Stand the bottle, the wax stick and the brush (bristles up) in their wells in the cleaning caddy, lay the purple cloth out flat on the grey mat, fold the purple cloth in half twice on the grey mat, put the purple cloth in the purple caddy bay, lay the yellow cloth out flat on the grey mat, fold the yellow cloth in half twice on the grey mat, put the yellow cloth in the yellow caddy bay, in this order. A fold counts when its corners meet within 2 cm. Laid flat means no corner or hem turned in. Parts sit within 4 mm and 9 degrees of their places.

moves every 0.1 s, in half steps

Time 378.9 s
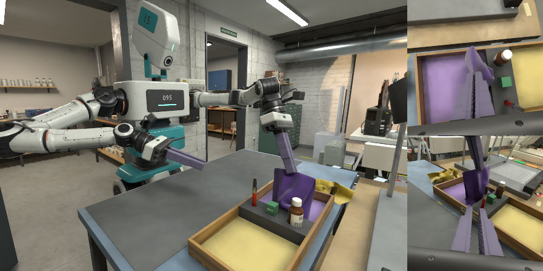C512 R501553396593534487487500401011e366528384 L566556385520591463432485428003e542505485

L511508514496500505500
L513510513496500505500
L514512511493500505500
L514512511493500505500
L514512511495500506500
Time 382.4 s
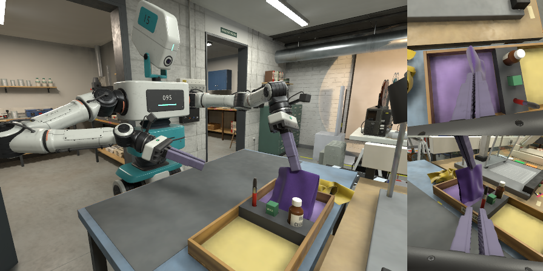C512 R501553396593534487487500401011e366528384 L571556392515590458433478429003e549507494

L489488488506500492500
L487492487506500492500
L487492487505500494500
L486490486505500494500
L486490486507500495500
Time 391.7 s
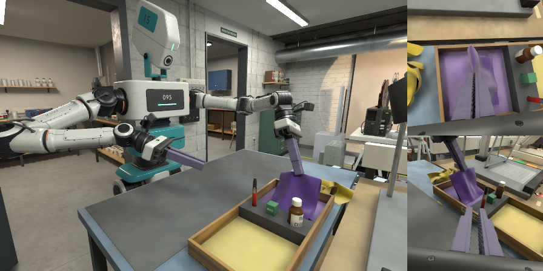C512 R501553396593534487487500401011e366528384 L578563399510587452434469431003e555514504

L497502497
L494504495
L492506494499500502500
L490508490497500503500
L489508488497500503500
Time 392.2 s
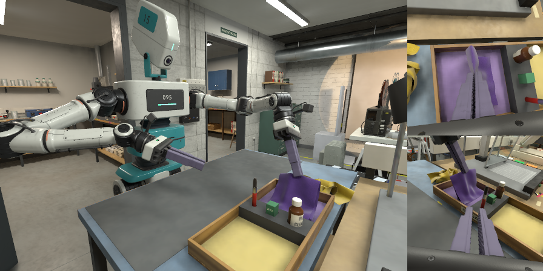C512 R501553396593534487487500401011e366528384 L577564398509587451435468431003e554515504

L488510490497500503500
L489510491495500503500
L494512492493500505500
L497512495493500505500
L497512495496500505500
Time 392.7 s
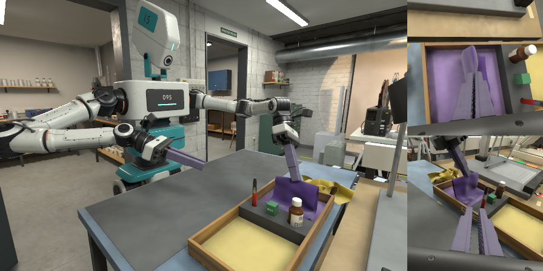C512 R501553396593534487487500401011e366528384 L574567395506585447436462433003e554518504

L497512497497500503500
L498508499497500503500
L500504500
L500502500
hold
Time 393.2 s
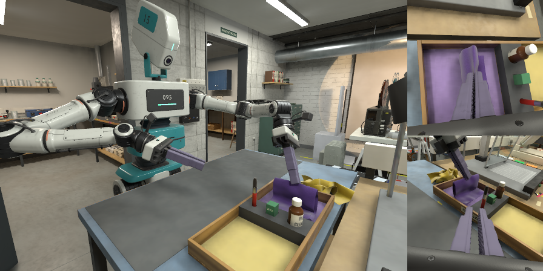C512 R501553396593534487487500401011e366528384 L573569394504584446437460434003e554519504

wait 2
L502502501
L505502504
L509506508e505496509
L511508512
L514510514
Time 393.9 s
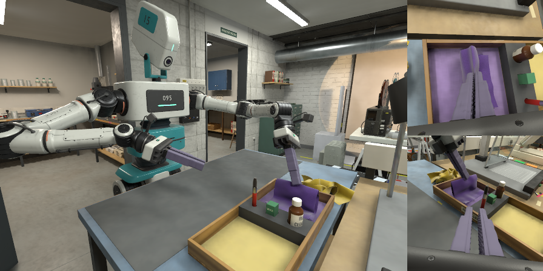C512 R501553396593534487487500401011e366529384 L576570396504584446437460434003e555519506

L514510514
L516512515
L515514517501500498500
L513516516503500497500
L513516513504500495500
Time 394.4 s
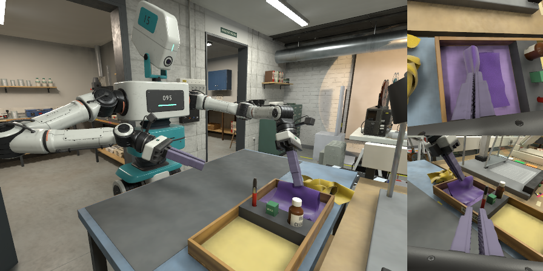C512 R501553396593534487487500401011e366529384 L579574401505584447436462433003e556521509

L513516513504500495500
L513518513507500495500
L513518513507500495500
L511516512505500494500
L510516510506500492500
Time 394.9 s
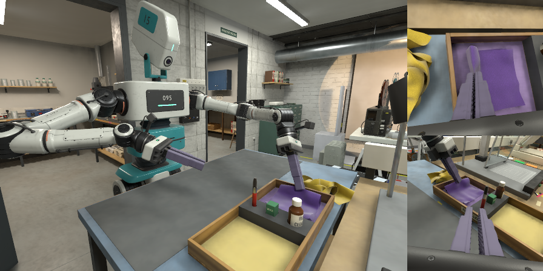C512 R501553396593534487487500401011e366529384 L583578404509587451435468432003e556521510

L508516509508500494500
L506514508508500494500
L506510505505500494500
L503506503504500495500
L502504501
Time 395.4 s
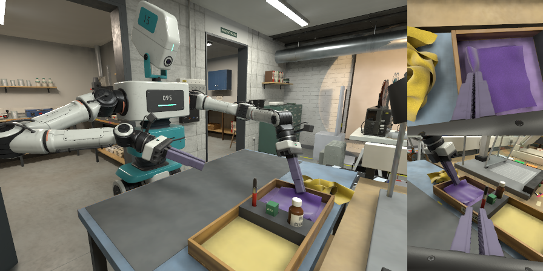C512 R501553396593534487487500401011e366529384 L584582405514589456433476430003e555521508

L502504501
hold
hold
L500500500
L500500500500500500514
L500500500500500500509
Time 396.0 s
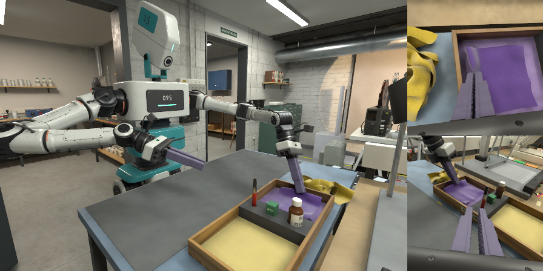C512 R501553396593534487487500401011e366529384 L584582406514589456433476430005e555522508

hold
hold
hold
L498500499
hold
L497500497
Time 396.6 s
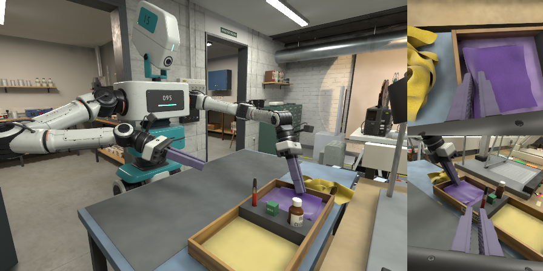C512 R501553396593534487487500401011e366529384 L584582406514589456433476430012e555522508

L496498499
L497496500
L500492503
L499490504
L498486506
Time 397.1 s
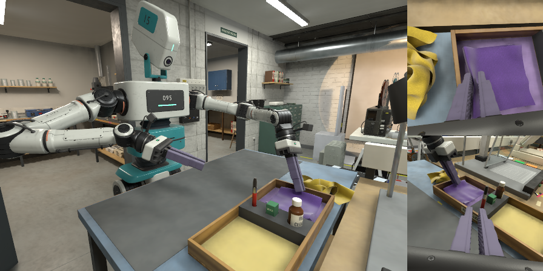C512 R501553396593534487487500401011e366529384 L584581406514589456433476430012e555521509

L498482509
L500478510
L501472514499500502500
L500468516497500503500
L501466514497500503500
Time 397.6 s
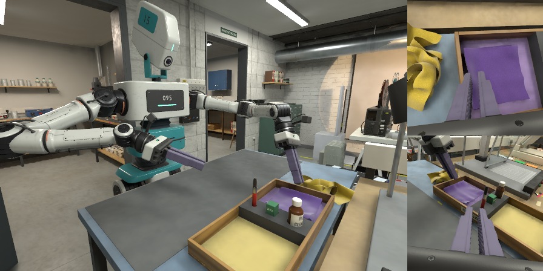C512 R501553396593534487487500401011e366529384 L584574409514588455433474430012e557519513

L500470513
L502478510499500502500
L501486506
L502494504
hold
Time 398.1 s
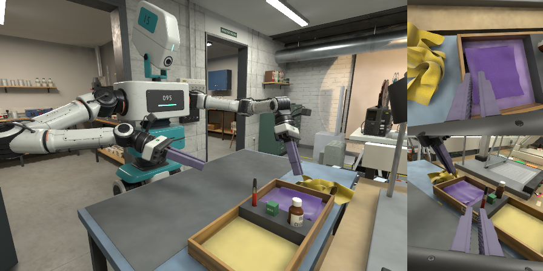C512 R501553396593534487487500401011e366529384 L584568411512588454433473431012e559517516

hold
hold
L499500502500498503520
L501500506499492504500
L505498509498484506500e504494508
L507498513499478507500
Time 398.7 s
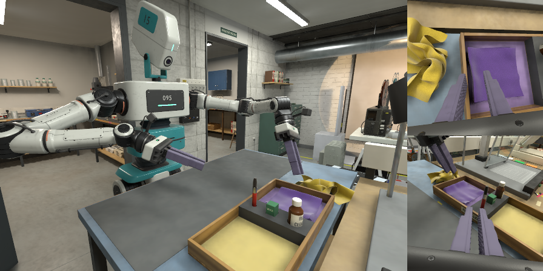C512 R501553396593534487487500401011e366529384 L584568412512588454437471428031e559516517

L507498516498472509500
L509498520497468513500
L511496522497468513500
L509496520497466513500
L509496520497466513500
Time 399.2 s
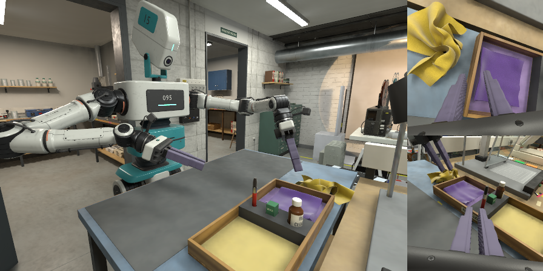C512 R501553396593534487487500401011e366529384 L587567418516588456467463413032e560516521

L509496520497466513500
L509496520498466512500
L509496520498468512500
L511496522497468513500
L511498522497466513500
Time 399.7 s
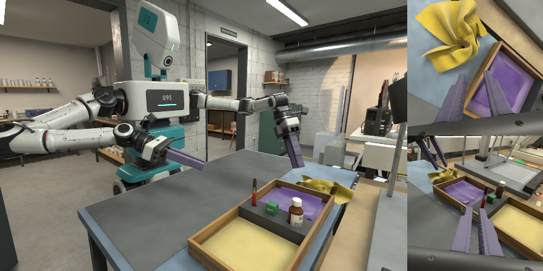C512 R501553396593534487487500401011e366529384 L590566424519589459501459409032e560516524

L509498520497466513500
L509498520497466513500e502492510
L509496520498468512500
L509496520498468512500
L509500520497466513500
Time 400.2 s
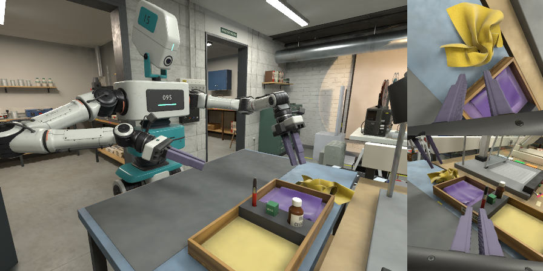C512 R501553396593534487487500401011e366529384 L592565430521591464535458416032e561515527

L509504518496468515500
L509506515495468516500
L510508513495468516500
L510510513492470516500
L510512513492470516500
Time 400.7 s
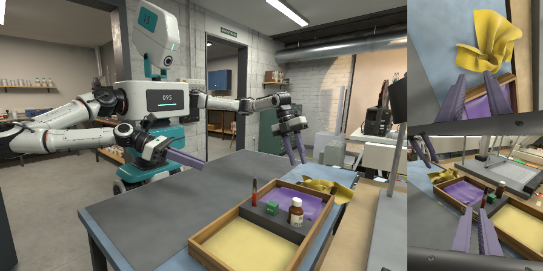C512 R501553396593534487487500401011e366529384 L595567434518592464565462434032e561517529

L510512513492470516500
L510512510492470516500
L510512510492470516500
L510510510492470516500
L510510510492468516500
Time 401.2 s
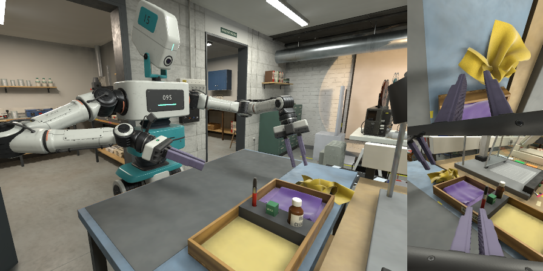C512 R501553396593534487487500401011e366529384 L597570437514591462584469457032e561520532

L510512510492468516500
L510510510492470516500
L510510513492470516500e500502516
L510512513492470516500
L510512510492470516500
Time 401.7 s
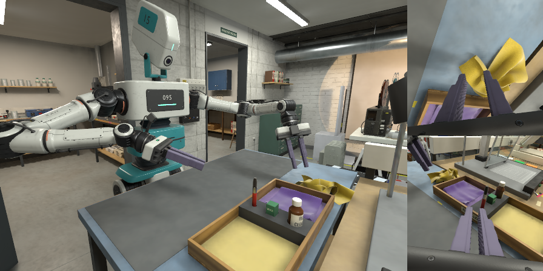C512 R501553396593534487487500401011e366529384 L600574441511590458598483489032e560522536

L511512509492470516500
L511510509492470516500
L508510509493472515500
L506508508494478513500
L505506504495486509500
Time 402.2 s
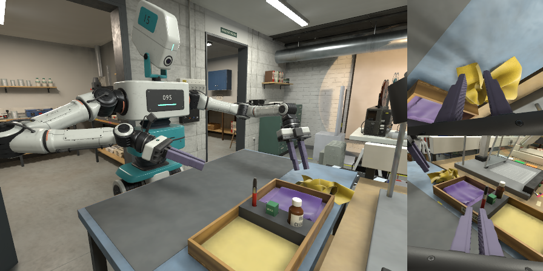C512 R501553396593534487487500401011e366529384 L603576443510589455599498516032e560524539

L503504503496490505500
hold
hold
hold
L503502500
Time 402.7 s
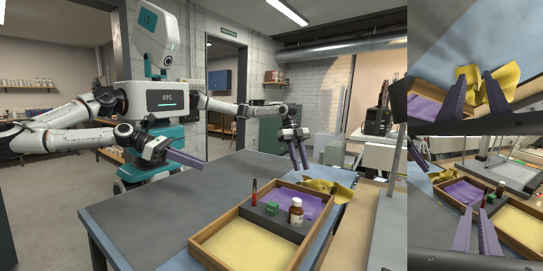C512 R501553396593534487487500401011e366529384 L603577443510588454598500521032e560524540

L504506498
L505510494
L508514494
L509518492
L508520491
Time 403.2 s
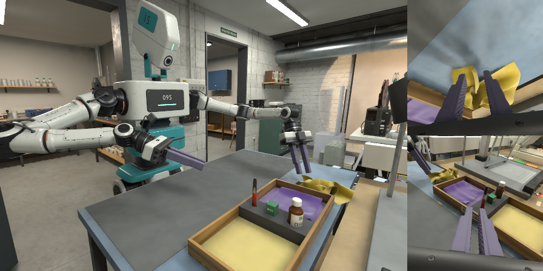C512 R501553396593534487487500401011e366529384 L605581442510588454598500521032e560526537

L505520491
L502518491
L502516491
L502514491
L502510494
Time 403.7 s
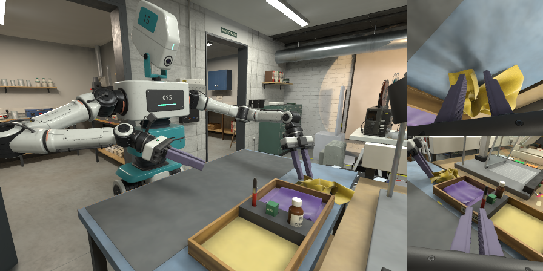C512 R501553396593534487487500401011e366529384 L606585440510588454598500521032e559527534

L501506496
hold
hold
hold
L500500500500500500495
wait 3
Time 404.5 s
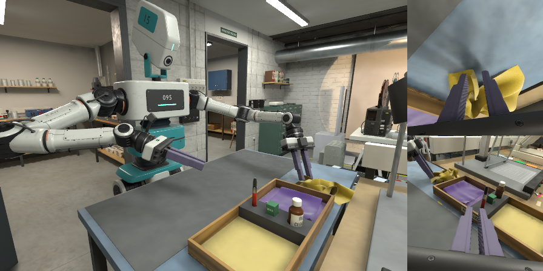C512 R501553396593534487487500401011e366529384 L606586439510588454598500521027e559528533

L500498500500500500495
hold
L500500500500500500495
hold
L500500500500500500495
